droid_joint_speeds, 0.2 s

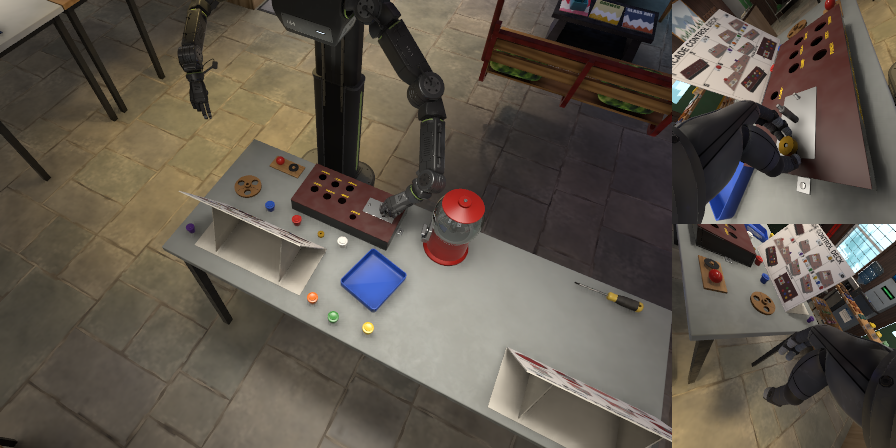R joints -13 63 -11 115 66 -45 -18, 397 -297 953, 0 0 -100, 76 65 0, 50, tips 13 8 104, 20 71 106, 5 71 105, -8 34 56, -18 33 50. L joints 24 57 -34 44 114 -64 -99, 438 505 875, 1 -2 -100, -58 81 -2, 28, tips 14 -20 104, 20 -59 105, 6 -61 105, -8 -34 49, -18 -34 44. Torso joints 880. Base. Camera 1252 720 2090, -47 -25 -84, -48 88 0

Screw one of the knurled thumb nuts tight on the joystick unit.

[-0.01, 0.01, 0.01, 0.01, 0.00, 0.01, 0.01, 0.38, 0.000, 0.000, 0.000, 0.000, 0.000, 0.000, 0.000, 0.000, 0.000, 0.000, 0.000, 0.000, 0.000, 0.000, 0.000, -0.77, 0.39, 0.19, 0.98, 0.23, 1.18, 1.24, 0.63, -0.001, 0.005, 0.003, 0.000, -0.005, 0.003, 0.000, 0.000, 0.000, 0.000, -0.002, 0.018, -0.002, 0.003, 0.017, 0.000, 0.000, 0.000, 0.00]
